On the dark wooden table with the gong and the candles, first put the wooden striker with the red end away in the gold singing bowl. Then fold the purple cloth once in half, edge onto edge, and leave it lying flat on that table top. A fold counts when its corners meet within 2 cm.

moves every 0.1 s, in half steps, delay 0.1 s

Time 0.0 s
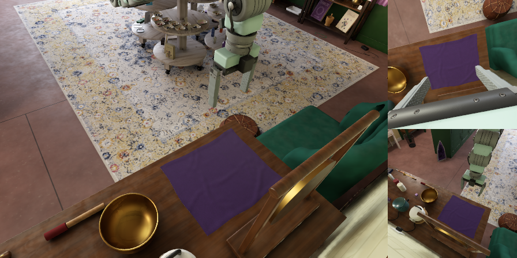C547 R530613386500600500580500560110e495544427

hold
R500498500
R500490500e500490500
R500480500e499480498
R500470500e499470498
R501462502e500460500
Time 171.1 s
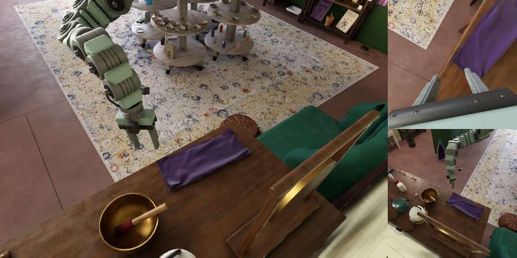C547 R468667381517598497597483486060e417594422

done
